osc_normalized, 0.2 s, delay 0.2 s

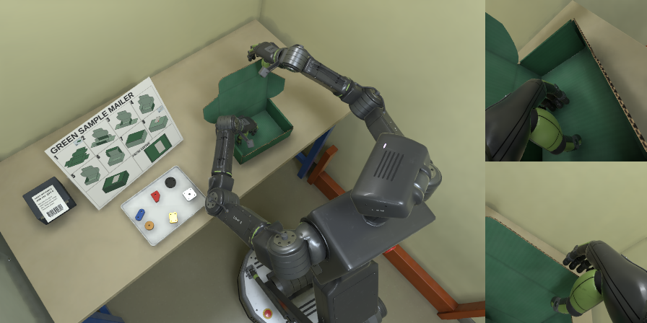R 673 -66 290, 23 2 -97, 97 12 23, 58, tips 15 10 124, 21 83 125, 4 83 125, -13 84 121, -28 86 110. L 557 15 17, 1 0 -100, -27 96 0, 57, tips 15 -11 124, 21 -83 125, 4 -83 125, -12 -84 121, -28 -86 109. Base. Camera -31 475 1280, 35 -28 -89, -48 -87 8

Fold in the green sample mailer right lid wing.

[-0.001, -0.003, 0.002, 0.000, 0.000, 0.000, -0.20, 0.000, 0.000, 0.000, 0.000, 0.000, 0.000, 0.000, 0.000, 0.000, 0.000, 0.000, 0.000, 0.000, 0.000, 0.000, 0.000, 0.000, 0.000, 0.000, 0.000, 0.000, 0.13, 0.000, 0.011, 0.001, 0.000, 0.000, 0.000, 0.000, 0.000, 0.000, 0.000, 0.000, 0.000, 0.000, 0.000, 0.000, 0.000, 0.000, 0.000]
